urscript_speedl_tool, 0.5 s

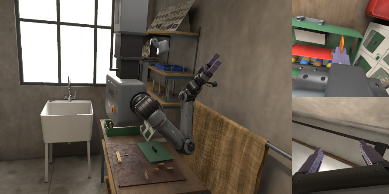R 384 69 1170, 42 -85 -32, 18 -27 95, 94. L -93 796 2143, 0 100 0, 95 0 31, 3. Base. Camera 914, 2 25 97, 100 -8 0

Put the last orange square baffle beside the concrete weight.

speedl(in_tool([0.000, 0.000, 0.000, 0.00, 0.00, 0.00]), a=5) # right
rq_move(0) # right
speedl(in_tool([-0.002, 0.002, 0.032, 0.00, 0.00, 0.00]), a=5) # left
rq_move(255) # left
set_base([0.000, 0.000, 0.000])
